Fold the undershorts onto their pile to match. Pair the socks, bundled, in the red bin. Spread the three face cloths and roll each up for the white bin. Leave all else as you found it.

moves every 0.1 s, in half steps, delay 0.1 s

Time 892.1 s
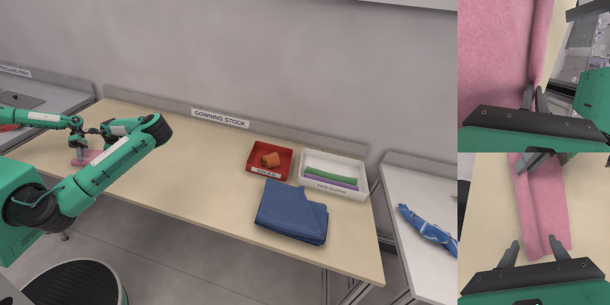C538 R368709497474595517493481598063e448620432 L327718493530559425505421439007e231654496

R500522496521500501500
R500528496518500503500
R501528498512500502496 L501498498498500499500
R499526502508500501500
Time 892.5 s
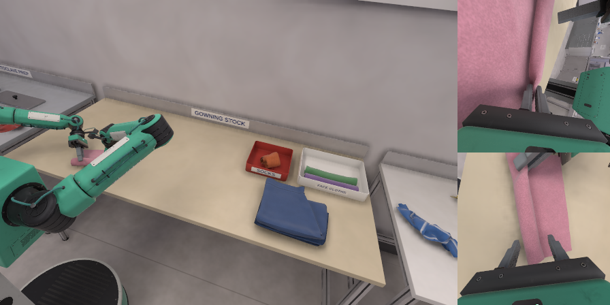C538 R368713496473593527493470595059e449621431 L327718493530559425505421439007e231654496

R499522502511500500490
R500514500513500500500
R500504500515500501492
R500500500e509514499
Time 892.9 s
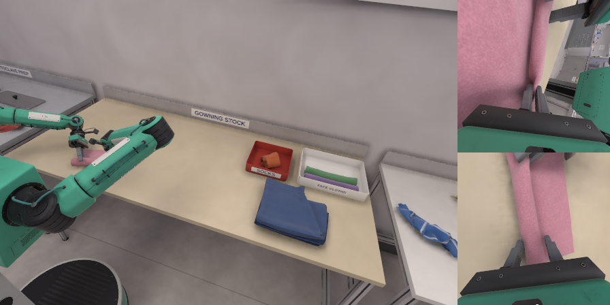C538 R368718497473590534493463593045e449623432 L327718493531559425504420440007e231655496

R500502500504500501492e506512500
R500502500e501508503
R500500500500500500492e499502502
R500498500e496504505
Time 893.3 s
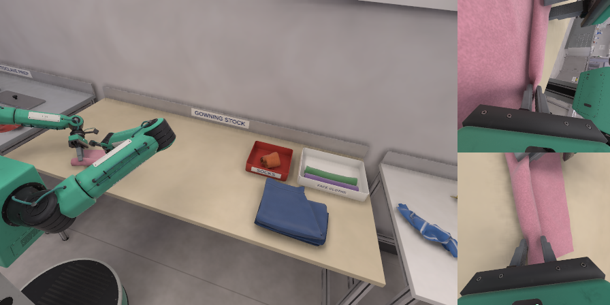C538 R368719497472588538494459591029e451624431 L327718493531559425504420440007e231655496

R500498500501500498490
R500498500
R498498499500500500493
hold
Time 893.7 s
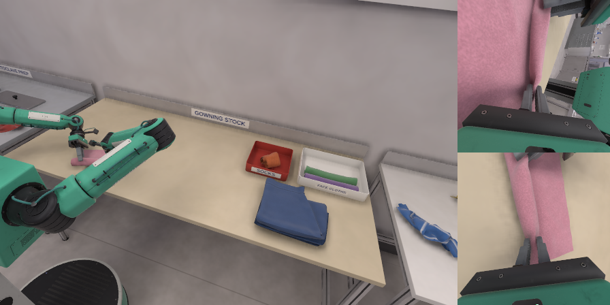C538 R368719498473589538493459591014e450624432 L327718493531559425504420440007e231654496

R500498500
hold
R501498498500500500496
hold
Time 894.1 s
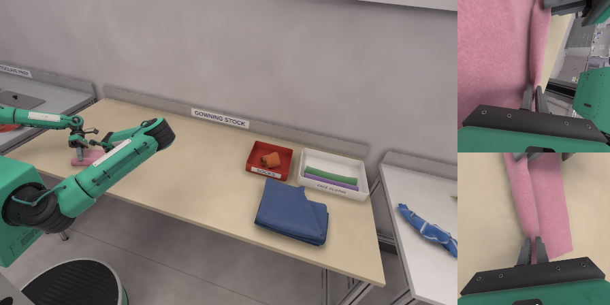C538 R368718498473589538494459591010e450624432 L327718493531559425504420440007e231655496

R499500497500500500504
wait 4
L499490491500500500513
L499482485500500500529
L501480485
